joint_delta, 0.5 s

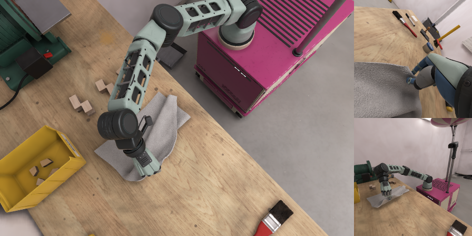R joints 12 63 85 49 -37 72 -49, 1019 224 964, 7 7 -99, 7 99 8, 0, tips 13 32 103, 14 48 104, 5 38 52, -8 36 47, -18 35 42. Camera 972 338 1731, -15 -23 -96, -75 66 -5

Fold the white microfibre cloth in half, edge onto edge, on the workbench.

R591523563501549427548500t501504499i501494498m500499501r500500500l501499501
